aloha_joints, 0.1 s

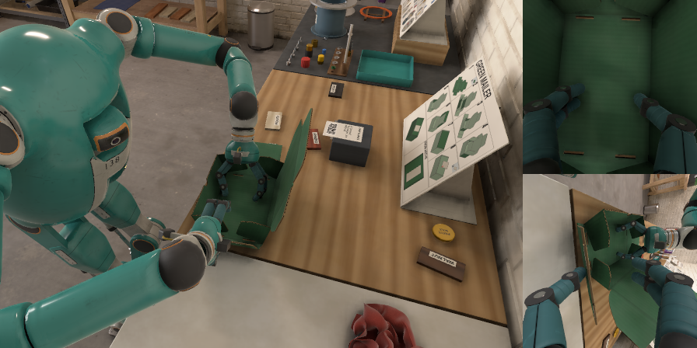R joints 51 71 -27 105 120 -68 -61, 458 -173 129, -2 79 -62, -2 62 79, 64, tips 0 -43 146, 12 39 147, -12 39 146. L joints 75 51 -59 111 77 -67 72, 451 28 21, 5 -44 -90, -100 -3 -4, 72, tips 0 43 145, 12 -43 146, -12 -51 145. Torso joints 431. Base. Camera 631 -620 742, -14 71 -70, 98 20 1
[1.301, 0.884, -1.028, 1.929, 1.340, -1.170, 1.260, 0.57, 0.000, 0.043, 0.145, 0.012, -0.043, 0.146, -0.012, -0.051, 0.145, 0.891, 1.248, -0.464, 1.830, 2.097, -1.183, -1.062, 0.51, 0.000, -0.043, 0.146, 0.012, 0.039, 0.147, -0.012, 0.039, 0.146, 0.431, 0.000, 0.000, 0.000]

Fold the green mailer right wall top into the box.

[1.294, 0.873, -1.034, 1.900, 1.372, -1.175, 1.243, 0.59, 0.000, 0.047, 0.145, 0.012, -0.046, 0.146, -0.012, -0.041, 0.147, 0.931, 1.231, -0.476, 1.848, 2.080, -1.177, -1.010, 0.49, 0.000, -0.039, 0.146, 0.012, 0.039, 0.147, -0.012, 0.039, 0.146, 0.431, 0.000, 0.000, 0.000]
